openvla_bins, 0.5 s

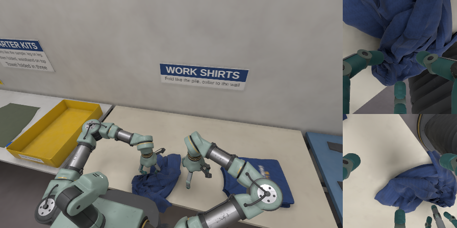R 105 293 849, 4 75 66, -99 10 -4, 114, tips 0 -65 147, 56 33 146, -56 32 147. L -118 318 1005, 4 75 66, 86 30 -40, 50, tips 0 33 147, 29 -16 147, -29 -16 147. Base. Camera 1045, -4 -75 -66

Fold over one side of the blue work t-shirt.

128 128 128 128 128 128 204 128 128 128 128 128 128 128 128 128 138 136 130 129 143 142 91 128 128 128 128 128 128 128 128 128 128 128 128
